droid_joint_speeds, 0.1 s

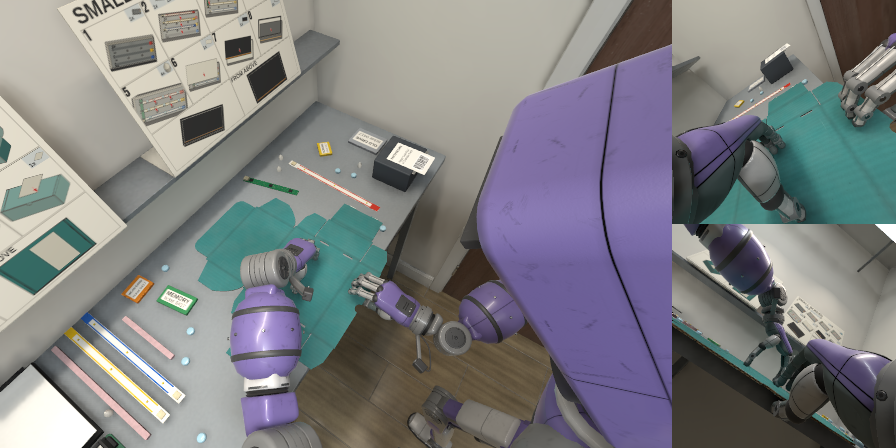R joints 24 41 -65 117 -81 -64 102, 402 -87 856, 82 7 -57, 57 5 82, 24, tips 15 27 124, 21 66 125, 4 66 125, -12 67 122. L joints 74 14 -54 77 65 -67 -31, 536 -53 866, 2 -1 -100, -26 96 -1, 81, tips 14 3 124, 21 -94 126, 4 -92 124, -13 -95 122. Torso joints 448. Base. Camera 253 192 1620, 34 -44 -83, -79 -62 0

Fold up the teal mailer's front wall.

[0.02, 0.05, 0.08, 0.22, 0.17, 0.02, -0.21, 0.75, 0.000, 0.000, 0.000, 0.000, 0.000, 0.000, 0.000, 0.000, 0.000, 0.000, 0.000, 0.000, 0.00, 0.00, 0.00, 0.01, -0.01, 0.00, 0.01, 0.17, 0.000, 0.000, 0.000, 0.000, 0.000, 0.000, 0.000, 0.000, 0.000, 0.000, 0.000, 0.000, -0.001, 0.000, 0.000, 0.00]
